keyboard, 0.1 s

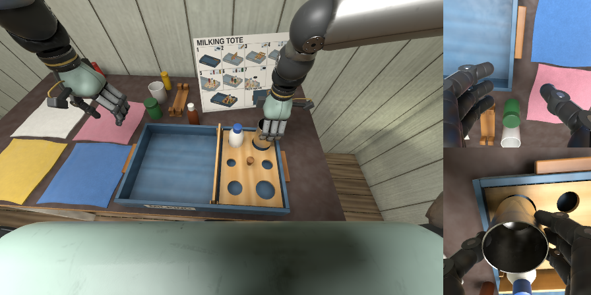R 157 421 336, 0 100 0, -5 0 -100, 59, tips 0 -41 145, 23 28 147, 0 36 146, -23 29 147. L -326 332 317, -2 100 -1, -100 -2 5, 56, tips 0 37 145, 23 -35 147, 0 -36 147, -23 -35 147. Base. Head 0 58. Camera 1367, 0 85 53, 100 0 0

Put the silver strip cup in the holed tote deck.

R> f1 x15
